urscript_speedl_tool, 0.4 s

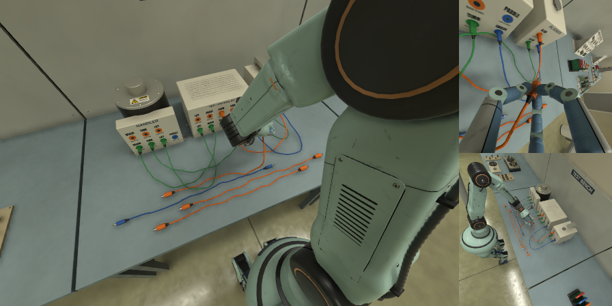R 135 473 472, 45 59 68, 88 -41 -23, 11, tips 0 -15 147, 8 5 144, -11 10 146. Base. Head -22 55. Camera 669, 0 82 57, 100 0 0

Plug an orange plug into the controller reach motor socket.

speedl(in_tool([0.036, -0.120, -0.046, 0.40, 0.23, -0.35]), a=5)
rq_move(255)
set_thumb([0.000, 0.000, 0.000])
set_index([0.000, 0.000, 0.000])
set_middle([0.000, 0.000, 0.000])
set_base([0.000, 0.000, 0.000])
set_head([0.00, 0.00])
